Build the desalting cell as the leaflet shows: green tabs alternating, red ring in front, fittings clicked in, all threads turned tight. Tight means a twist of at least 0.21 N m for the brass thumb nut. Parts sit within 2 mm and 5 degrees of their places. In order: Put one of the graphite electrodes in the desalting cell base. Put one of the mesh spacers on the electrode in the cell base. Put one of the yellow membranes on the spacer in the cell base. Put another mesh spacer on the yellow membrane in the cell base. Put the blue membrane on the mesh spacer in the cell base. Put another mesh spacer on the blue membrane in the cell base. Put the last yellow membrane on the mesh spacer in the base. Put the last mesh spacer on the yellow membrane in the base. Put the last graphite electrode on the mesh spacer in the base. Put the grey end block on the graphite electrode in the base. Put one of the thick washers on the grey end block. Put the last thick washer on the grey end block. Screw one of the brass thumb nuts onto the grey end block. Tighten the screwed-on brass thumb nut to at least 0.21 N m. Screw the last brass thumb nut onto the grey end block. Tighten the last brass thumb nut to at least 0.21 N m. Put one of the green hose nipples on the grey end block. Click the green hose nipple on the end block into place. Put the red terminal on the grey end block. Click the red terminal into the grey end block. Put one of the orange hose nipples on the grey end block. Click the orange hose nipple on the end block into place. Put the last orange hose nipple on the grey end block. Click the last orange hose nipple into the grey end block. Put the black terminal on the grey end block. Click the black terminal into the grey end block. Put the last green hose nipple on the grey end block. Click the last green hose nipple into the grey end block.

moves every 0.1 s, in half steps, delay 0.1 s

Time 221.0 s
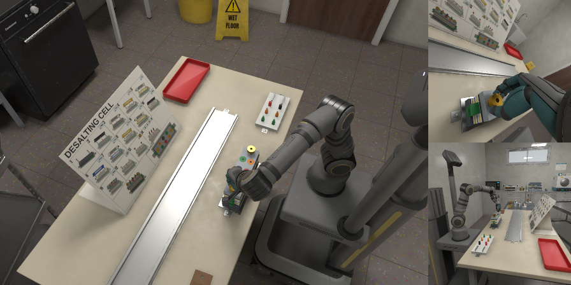C555 R517733372499600500470500595018t510523604i520555605m506555605e585678400

Rt508520494i498490497m499491496
Rt503509498i499496499m500496499
R499496505499498498500t499500500i500501500m500501500
R498496504499464498500t499499500m500502500
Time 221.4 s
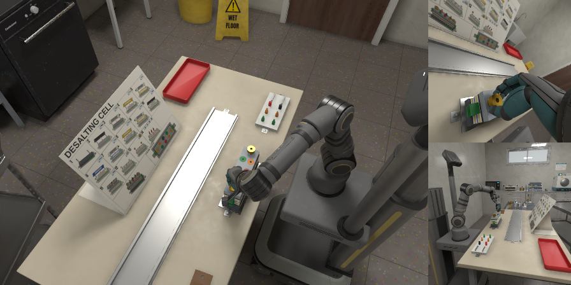C555 R517733372499600500471499596018t510523604i520555605m505554605e585678400

R499498503499422498500t500499500i500502500m500502500
R501498502500386500500t501499499i500503500m500503500
R501498502500372500500t500497499i500505500m500505500
R501498502501366502500t501495500i500505500m500506500e626494498
